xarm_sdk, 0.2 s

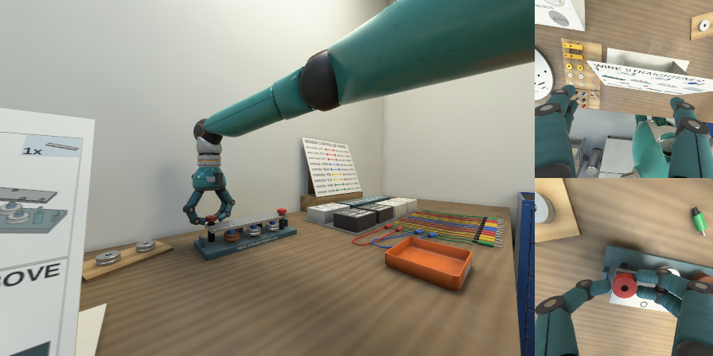R 622 -255 65, 0 -1 -100, 19 -98 1, 30, tips 0 -24 129, 12 23 130, -12 22 130. L 487 283 377, 0 0 -100, 0 -100 0, 126, tips 0 75 145, 12 -74 147, -12 -74 147. Base. Head -41 2. Camera 175 -60 200, 75 -66 -4, -66 -75 0
right.set_servo_cartesian([622.2, -255.4, 65.3, 179.3, 0.3, 10.9])
right.set_gripper_position(201)
right.move_thumb(0.0, -24.5, 129.2)
right.move_index(11.5, 22.6, 130.4)
right.move_middle(-11.5, 22.5, 130.0)
left.set_servo_cartesian([487.1, 283.3, 376.8, -180.0, 0.1, 0.1])
left.set_gripper_position(850)
left.move_thumb(0.0, 75.1, 145.4)
left.move_index(11.5, -74.1, 146.5)
left.move_middle(-11.5, -74.1, 146.5)
base.move(0.0, 0.0, 0.0)
head.move(-41.3, 2.1)

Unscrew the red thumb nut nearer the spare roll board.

right.set_servo_cartesian([622.0, -255.4, 66.0, 179.2, 0.2, -19.6])
right.set_gripper_position(199)
right.move_thumb(0.0, -24.0, 129.2)
right.move_index(11.5, 22.1, 130.2)
right.move_middle(-11.5, 21.9, 129.8)
left.set_servo_cartesian([487.3, 283.3, 376.7, -180.0, 0.1, 0.1])
base.move(-0.1, -0.1, 0.0)
head.move(-41.2, 2.1)
